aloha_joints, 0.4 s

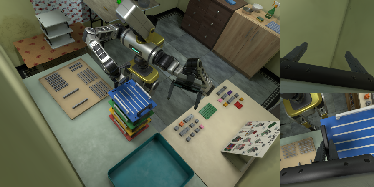R joints 112 -2 -94 72 137 -95 85, 336 93 389, -42 6 -91, 16 99 -1, 11. L joints 146 92 -89 116 -117 80 -146, 393 489 653, 93 34 -17, -34 94 0, 110. Torso joints 477. Base. Camera 875 558 1268, -51 -30 -81, -64 76 12
[2.556, 1.602, -1.548, 2.027, -2.046, 1.391, -2.541, 1.00, 1.957, -0.039, -1.646, 1.262, 2.397, -1.656, 1.483, 0.10, 0.477, 0.000, 0.000, 0.000]

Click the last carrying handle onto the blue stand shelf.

[2.555, 1.602, -1.548, 2.027, -2.046, 1.391, -2.541, 1.00, 1.947, -0.037, -1.651, 1.267, 2.388, -1.648, 1.481, 0.00, 0.477, 0.000, 0.000, 0.000]
